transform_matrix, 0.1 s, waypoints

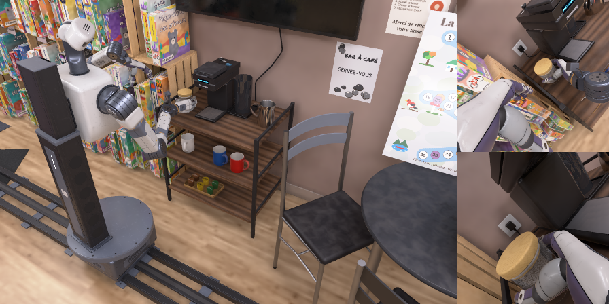R 682 50 319, 70 69 -19, 70 -71 0, 89, tips 15 -2 124, 21 106 124, 4 98 125, -12 97 122, -28 98 106. L 459 143 488, 2 -1 -100, -98 21 -2, 96, tips 15 12 123, 21 -106 124, 4 -106 125, -13 -107 122, -28 -104 102. Base. Camera -690 -1390 1358, 63 51 -59, 63 -78 -1
right matrix: 0.134 0.702 0.699 0.682 0.133 -0.712 0.689 0.050 0.982 0.001 -0.189 0.319; gripper: 0.089; thumb: 0.015 -0.002 0.124; index: 0.021 0.106 0.124; middle: 0.004 0.098 0.125; ring: -0.012 0.097 0.122; little: -0.028 0.098 0.106
left matrix: -0.207 -0.978 0.017 0.459 -0.978 0.207 -0.007 0.143 0.004 -0.018 -1.000 0.488; gripper: 0.096; thumb: 0.015 0.012 0.123; index: 0.021 -0.106 0.124; middle: 0.004 -0.106 0.125; ring: -0.013 -0.107 0.122; little: -0.028 -0.104 0.102
base: 0.000 0.000 0.000

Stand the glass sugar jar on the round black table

right matrix: 0.135 0.696 0.705 0.682 0.133 -0.718 0.684 0.050 0.982 0.001 -0.190 0.319; gripper: 0.085; thumb: 0.015 0.002 0.124; middle: 0.004 0.093 0.125; ring: -0.012 0.093 0.122
left matrix: -0.215 -0.977 0.017 0.459 -0.977 0.215 -0.008 0.144 0.004 -0.019 -1.000 0.487
